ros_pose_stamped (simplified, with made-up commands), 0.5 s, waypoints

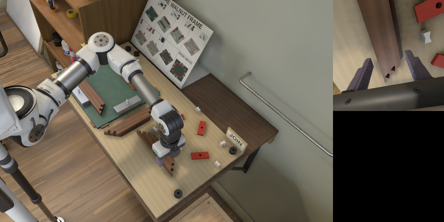R 619 -234 50, 0 0 -100, 100 2 0, 61. Base. Camera 260 -658 1028, 39 49 -78, 82 -58 5
pose: {position: {x: 0.6192, y: -0.2345, z: 0.0500}, orientation: {x: 0.699, y: 0.716, z: -0.001, w: 0.002}}
gripper: {position: 0.0615}
base: {forward: 0.0000, left: 0.0000, turn_left: 0.000}

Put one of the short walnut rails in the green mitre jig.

pose: {position: {x: 0.6191, y: -0.2344, z: 0.0458}, orientation: {x: 0.698, y: 0.716, z: -0.001, w: 0.002}}
gripper: {position: 0.0315}
